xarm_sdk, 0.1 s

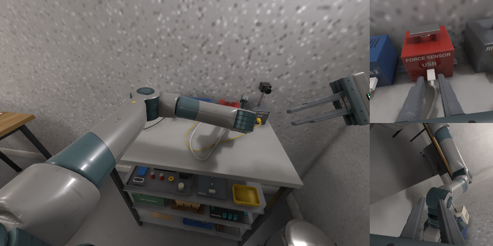R 558 -163 226, -29 88 -38, 51 48 71, 26. L 767 6 36, 82 14 -56, 18 -98 0, 28. Base. Head 20 36. Camera 138 28 450, 76 27 -60, 33 -94 0
right.set_servo_cartesian([557.6, -163.0, 226.4, 118.3, -35.9, -179.0])
right.set_gripper_position(170)
left.set_servo_cartesian([767.4, 5.7, 36.0, 179.7, -56.2, 10.4])
left.set_gripper_position(184)
base.move(0.0, 0.0, 0.0)
head.move(19.5, 36.4)

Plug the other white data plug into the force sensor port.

right.set_servo_cartesian([557.8, -163.0, 226.3, 118.3, -35.9, -179.0])
left.set_servo_cartesian([753.4, 2.6, 55.7, 179.7, -56.2, 10.4])
left.set_gripper_position(218)
